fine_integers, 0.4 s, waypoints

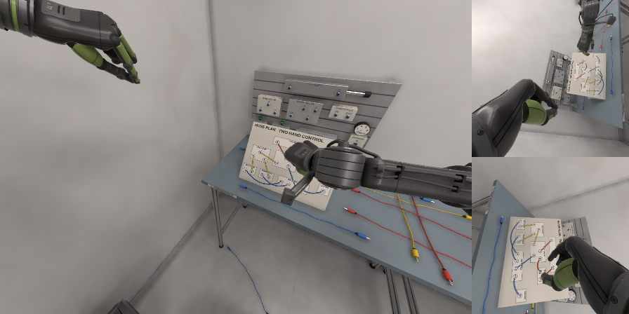R 482 -199 1122, 41 -43 -81, 86 48 18, 17, tips 15 25 124, 15 69 125, 6 44 74, -10 40 66, -22 39 59. L 494 228 1381, 59 -14 -80, -16 94 -29, 0, tips 16 -42 124, 22 -50 125, 7 -45 63, -10 -43 56, -22 -42 51. Base. Head 0 37. Camera 111 1 1449, 79 0 -61, 0 -100 0
48187,-19901,112160,13358,21410,-2061,1663,1464,2461,12429,1498,6864,12539,636,4384,7394,-1022,4025,6608,-2150,3867,5917,49357,22811,138078,-3270,25003,-3067,0,1558,-4186,12393,2219,-4956,12535,655,-4485,6250,-1005,-4327,5572,-2166,-4191,5093,0,0,0,3,6488

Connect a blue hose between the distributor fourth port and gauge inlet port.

48206,-19972,112139,13354,21410,-2054,1687,1480,2517,12421,1467,6839,12516,630,4375,7393,-1022,4027,6623,-2111,3874,5853,49381,22815,138074,-3268,24999,-3063,96,1632,-5563,11887,1954,-3600,11927,638,-4465,6313,-1019,-4358,5546,-2126,-4189,5095,-945,3670,2477,-4,6489
